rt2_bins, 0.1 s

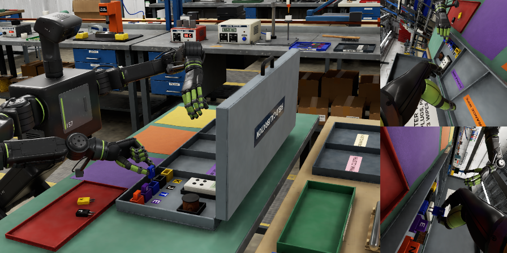R 488 -167 89, 88 7 -47, -4 100 9, 10, tips 15 30 124, 15 66 126, 6 45 63, -10 43 56, -22 42 51. L 525 130 183, 41 1 -91, -2 100 1, 90, tips 15 6 124, 21 -99 126, 4 -100 126, -13 -100 122, -28 -100 105. Base. Camera 1185 -1250 679, -42 84 -34, 90 44 -5

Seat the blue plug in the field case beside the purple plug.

0 128 128 126 128 128 128 255 128 128 128 128 128 128 128 128 128 128 128 128 128 128 128 128 128 128 128 128 128 15 128 128 128 128 128 128 128 128 128 128 128 128 128 128 128 128 128 128
